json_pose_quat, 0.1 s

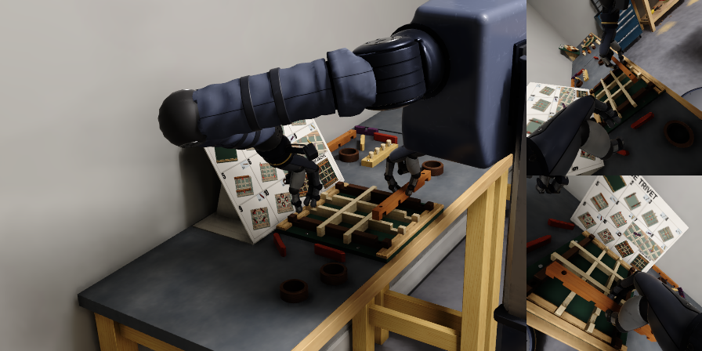R 336 -208 93, 0 0 -100, 99 14 0, 13, tips 15 33 124, 24 61 125, 6 61 125, -10 43 56, -22 42 51. L 400 70 143, 0 0 -100, -9 100 0, 23, tips 15 -28 124, 24 -66 126, 6 -66 126, -10 -40 66, -21 -39 59. Base. Camera -624 1194 866, 66 -64 -39, -72 -70 -6
{"right": {"position": [0.336, -0.208, 0.093], "rotation": [0.001, 0.656, 0.755, 0.000], "gripper": 0.013, "thumb": [0.015, 0.033, 0.124], "index": [0.024, 0.061, 0.125], "middle": [0.006, 0.061, 0.125], "ring": [-0.010, 0.043, 0.056], "little": [-0.022, 0.042, 0.051]}, "left": {"position": [0.400, 0.070, 0.143], "rotation": [0.001, -0.044, 0.999, 0.000], "gripper": 0.023, "thumb": [0.015, -0.028, 0.124], "index": [0.024, -0.066, 0.126], "middle": [0.006, -0.066, 0.126], "ring": [-0.010, -0.040, 0.066], "little": [-0.021, -0.039, 0.059]}, "base": [0.000, 0.000, 0.000]}

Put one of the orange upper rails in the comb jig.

{"right": {"position": [0.319, -0.180, 0.091], "rotation": [-0.001, 0.655, 0.755, 0.000], "gripper": 0.000, "thumb": [0.016, 0.048, 0.119], "index": [0.023, 0.053, 0.122], "middle": [0.006, 0.053, 0.122], "little": [-0.021, 0.041, 0.051]}, "left": {"gripper": 0.024, "thumb": [0.015, -0.027, 0.124], "middle": [0.006, -0.067, 0.126], "ring": [-0.010, -0.041, 0.066], "little": [-0.021, -0.039, 0.058]}}
